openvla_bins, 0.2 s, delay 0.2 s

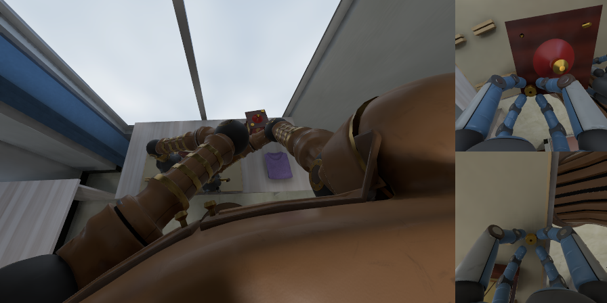R -106 242 1070, 0 44 90, -69 65 -32, 37, tips 0 -28 178, 29 0 179, -1 28 179, -28 1 179. L -326 107 952, 1 43 90, 88 -43 20, 36, tips 0 28 179, 28 0 179, 0 -28 179, -28 0 179. Camera 1847, 0 -44 -90

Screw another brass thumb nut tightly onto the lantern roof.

128 128 128 128 128 128 49 128 128 128 128 128 128 128 128 128 128 128 128 128 128 128 127 103 76 48 128 128 128 128 128 128 128 128 128 128 128 128
